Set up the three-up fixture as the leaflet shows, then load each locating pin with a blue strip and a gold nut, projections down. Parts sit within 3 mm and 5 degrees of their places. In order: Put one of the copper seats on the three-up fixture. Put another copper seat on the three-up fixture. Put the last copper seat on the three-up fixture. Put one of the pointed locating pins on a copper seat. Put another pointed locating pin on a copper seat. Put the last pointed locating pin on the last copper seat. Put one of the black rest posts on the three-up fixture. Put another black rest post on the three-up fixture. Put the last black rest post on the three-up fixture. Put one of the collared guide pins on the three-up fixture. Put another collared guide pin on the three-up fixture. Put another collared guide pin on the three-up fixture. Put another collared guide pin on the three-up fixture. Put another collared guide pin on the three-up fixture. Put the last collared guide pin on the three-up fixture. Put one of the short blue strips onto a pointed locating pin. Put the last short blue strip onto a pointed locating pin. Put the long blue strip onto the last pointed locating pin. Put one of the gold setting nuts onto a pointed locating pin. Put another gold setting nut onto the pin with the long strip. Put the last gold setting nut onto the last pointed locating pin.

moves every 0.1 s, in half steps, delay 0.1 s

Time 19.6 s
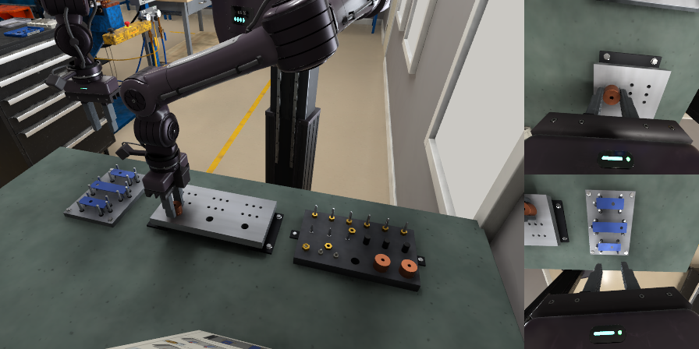C538 R401598425500600500401500515034e380505491 L448630385500600500526500597029e513528373

L504506500
hold
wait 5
L504508498
L504510500
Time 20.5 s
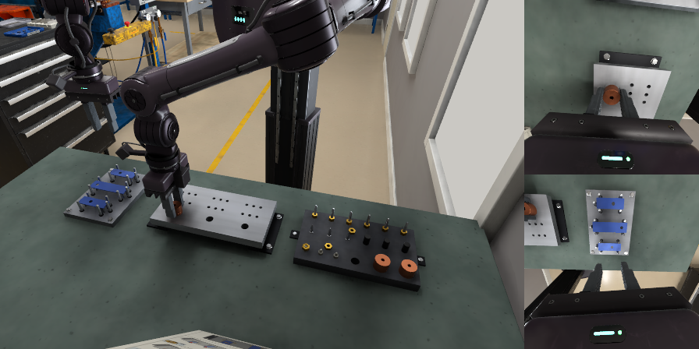C538 R401598425500600500401500515034e380505491 L448630385500600500526500597029e513528373

hold
L504512500
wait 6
L504510498
L504506498
L504502500
L504500500
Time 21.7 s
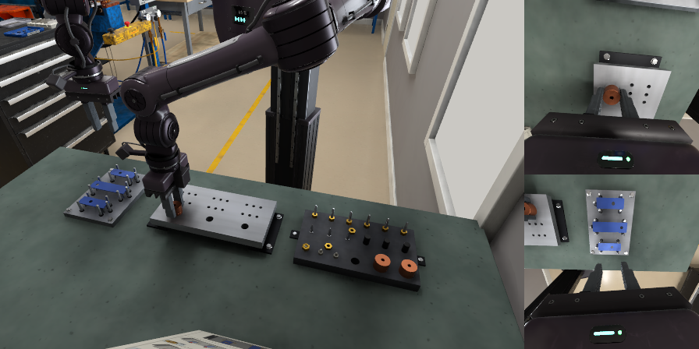C538 R401598425500600500401500515034e380505491 L448630385500600500526500597029e513528373

L504498500
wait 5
L504496500
hold
L504494500
hold
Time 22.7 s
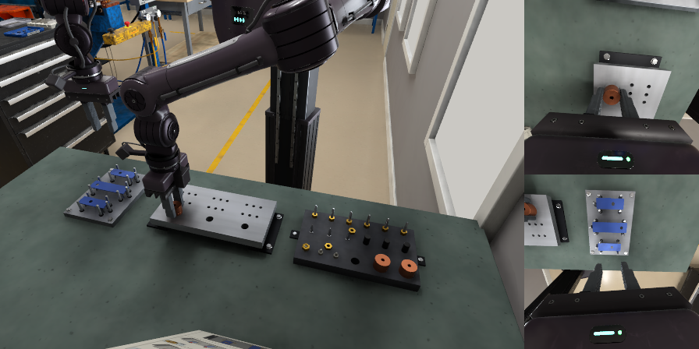C538 R401598424500600500401500515034e380505491 L448630385500600500526500597029e513528373

hold
hold
hold
L503498501
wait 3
L503498501500500500515
hold
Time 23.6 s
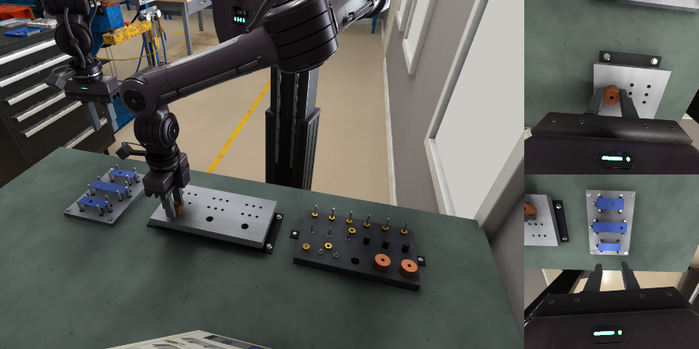C538 R401598424500600500401500515034e380505491 L448630385500600500526500597029e513528373

hold
hold
hold
hold
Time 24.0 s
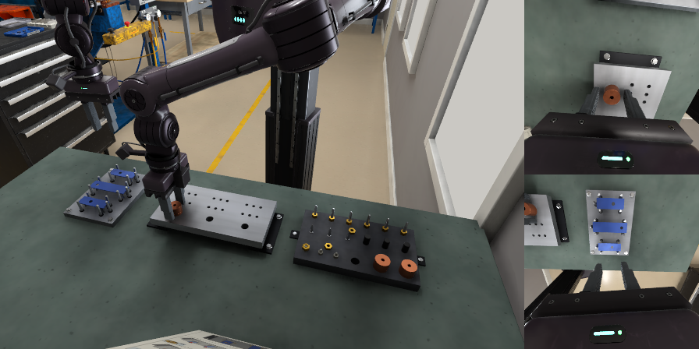C538 R401598424500600500401500515034e380505491 L448630385500600500526500597044e513528373

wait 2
L504494500
L506488499
L504480500
L505476502
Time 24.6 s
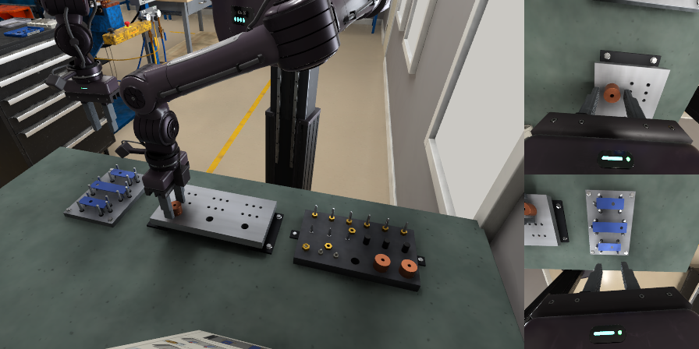C538 R401598424500600500401500515034e380505491 L448628385500600500526500596044e514527372

L507470501
L512468501
L517470498
L524476495
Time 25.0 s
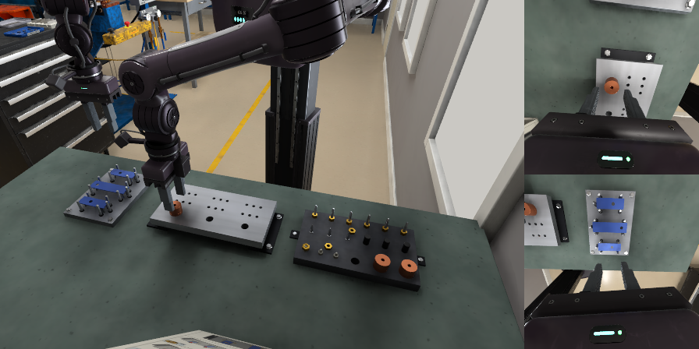C538 R401598425500600500401500515034e380505491 L449622385500600500526500596044e516524371

L534484492
L541492488
L549496486
L558498486
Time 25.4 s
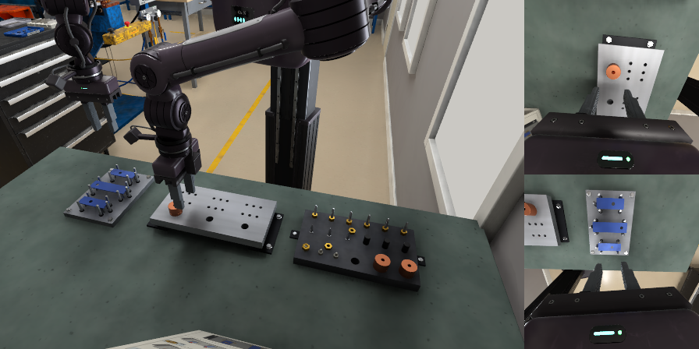C538 R401598424500600500401500515034e380505491 L457619383500600500526500597044e522522368

L566498485e554490482
L572498482
L577498479
L581498479
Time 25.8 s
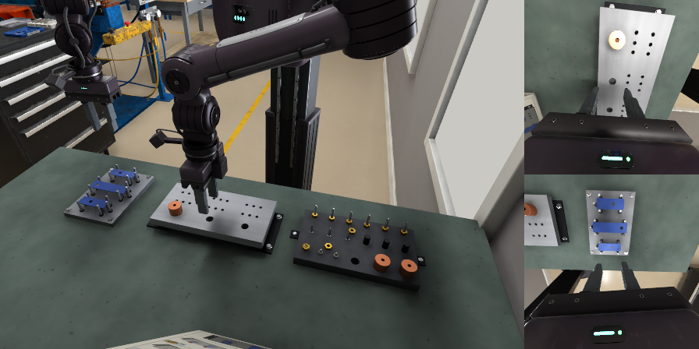C538 R401598424500600500401500515034e380504491 L471619378500600500526500597044e535520363

L584498476
L588498474e578488499
L590500475
L589498477
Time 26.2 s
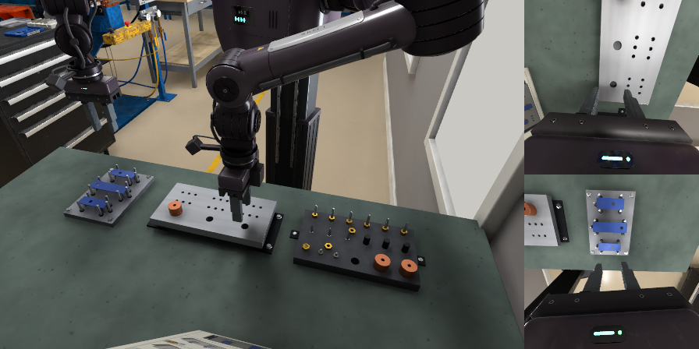C538 R401598424500600500401500515034e380505491 L490618372500600500526500596044e554518361

L588498476
L588500474
L588500476e580494525
L589500477
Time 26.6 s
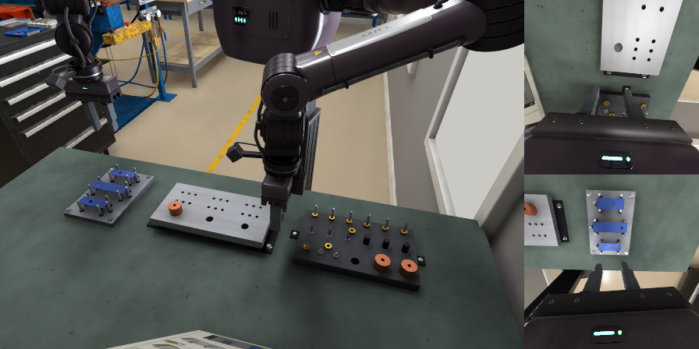C538 R401598424500600500401500515034e380505491 L509618366500600500526500596044e574518365

L590500475
L592500474
L590498475
L587498477
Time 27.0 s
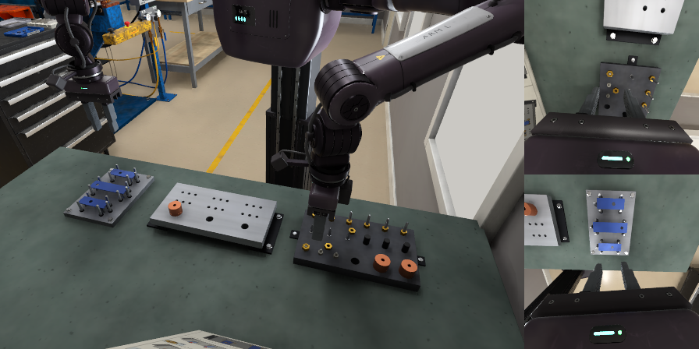C538 R401598424500600500401500515034e380504491 L530619360500600500526500596044e593518373

L579498478
L569500481
L561500483
L555502486
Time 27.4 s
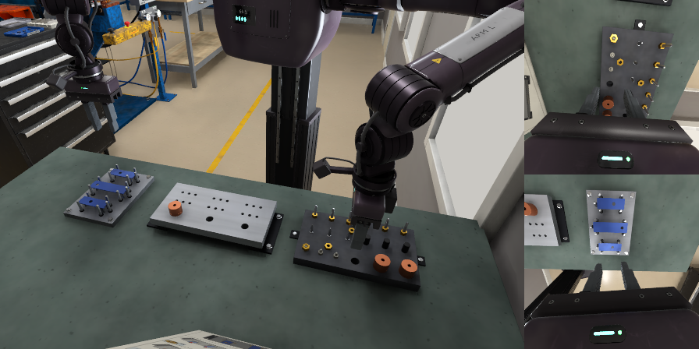C538 R401598424500600500401500515034e380504491 L546619355499600500526500596044e606519384

L547504487
L541508488
L532516493
L526526494
